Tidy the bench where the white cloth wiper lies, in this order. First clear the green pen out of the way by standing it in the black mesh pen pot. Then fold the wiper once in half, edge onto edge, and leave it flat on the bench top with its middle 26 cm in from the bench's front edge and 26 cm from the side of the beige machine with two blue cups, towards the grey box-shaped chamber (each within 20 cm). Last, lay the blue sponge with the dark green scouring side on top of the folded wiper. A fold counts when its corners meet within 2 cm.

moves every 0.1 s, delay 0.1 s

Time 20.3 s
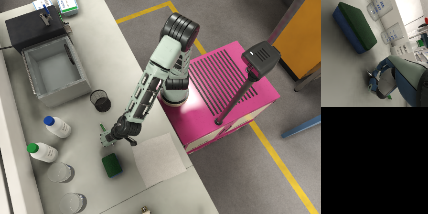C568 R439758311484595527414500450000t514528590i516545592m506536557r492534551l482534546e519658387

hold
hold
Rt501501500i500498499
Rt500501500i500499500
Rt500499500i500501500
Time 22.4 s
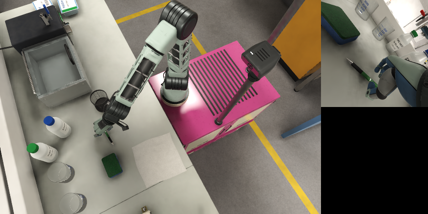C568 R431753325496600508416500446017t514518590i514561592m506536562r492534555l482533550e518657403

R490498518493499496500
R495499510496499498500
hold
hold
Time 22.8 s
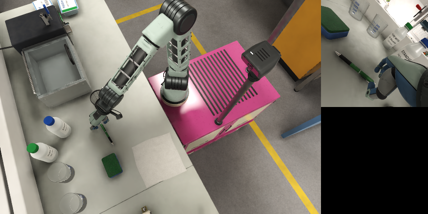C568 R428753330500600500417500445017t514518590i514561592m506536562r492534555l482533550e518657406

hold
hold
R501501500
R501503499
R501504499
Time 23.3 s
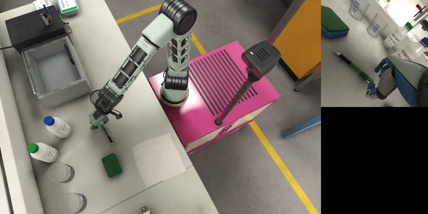C568 R428754329500600500417500445017t514518590i514561592m506536562r492534555l482533550e518657406

R502504498
R502504498500499500500
R501505499
R501505499
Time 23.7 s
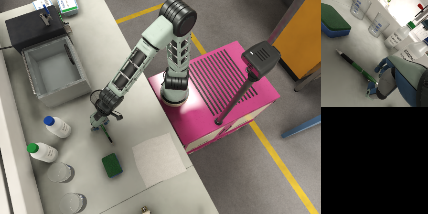C568 R428756329500600500417500444017t514518590i514561592m506536562r492534555l482533550e517657404

R501504500
R501504500
R501505500
R501505500
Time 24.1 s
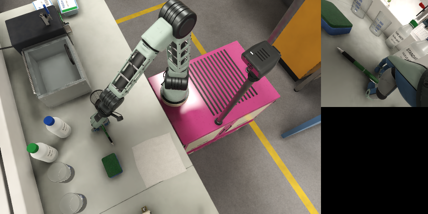C568 R428759328500600500417500444017t514518590i514561592m506536562r492534555l482533550e517657401

R501505501
R501499500
Ri499500501
hold
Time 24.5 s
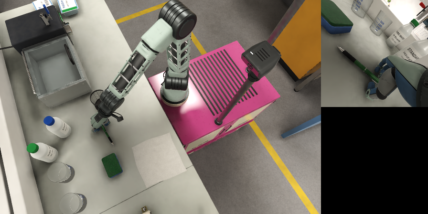C568 R428759328500600500417500444018t514518590i514561592m506536562r492534555l482533550e517657401

R501499501
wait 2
Rt501504500i501496500
Rt501505500i501495500
Ri501495500
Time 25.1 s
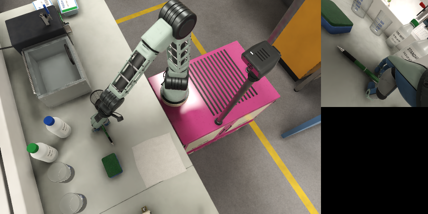C568 R428759328500600500417500444015t514520590i514559592m506536562r492534555l482533550e517657401

Ri500495500
Ri500495500
Rt500501500i500495500
Rt500502500i501495500
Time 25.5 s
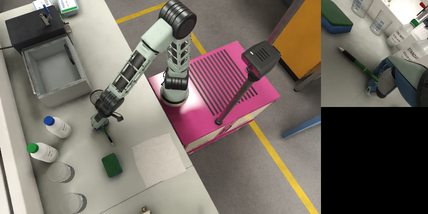C568 R428759328500600500417500444008t515523590i515553592m506536562r492534555l482533550e517657401

Rt500503500i501495500
Rt500504500i501495500
Rt500504500i500495500
Rt500499500i500499500
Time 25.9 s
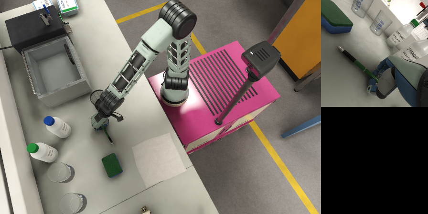C568 R428759328500600500417500444003t515526590i516548592m506536562r492534555l482533550e517657401

Rt500502499i500498498l500500499
Rt501503498i501497497m500500497r500500498l500500498
R501500500l501500498
Rt501505498i501496499r500500498l501500498
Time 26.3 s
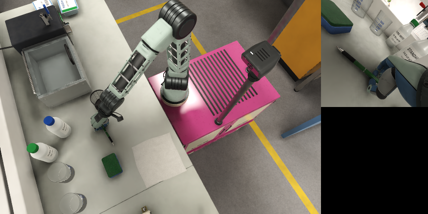C568 R428759328500600500417500444002t515526590i516546591m506536561r492534554l482533549e517657401

R501500500i500497500m500500497r500500498l501500498
Rr500500498
Rm500500497r500500498l500500498
hold
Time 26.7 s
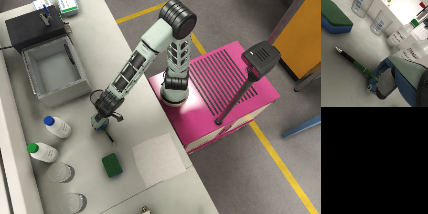C568 R428759328500600500417500444002t515526590i516546591m506536557r492534552l483533547e517657401

Rm500500498r500500498l500500498
hold
hold
R501499501
R501496501m500501499r500501499l500501499
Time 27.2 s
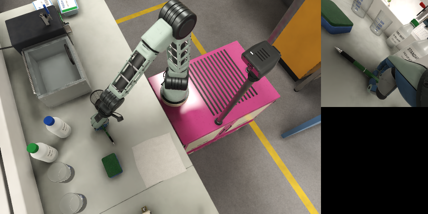C568 R428759328500600500417500444002t515526590i516546591m506536555r492534550l482533545e517657401

R501488500501500501500
R501479499503500502500
R501468499505500504500
R501458500508500506500
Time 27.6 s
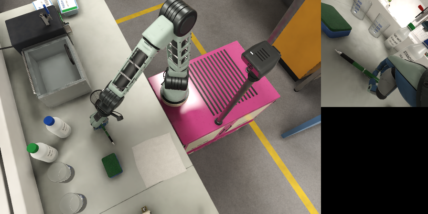C568 R428753328498600504417500444002t515526590i516546591m506537554r492535549l482534544e518657404

R501451502510499507500
R500451505512499509500
R498453514514500510500
R496457522515500511500
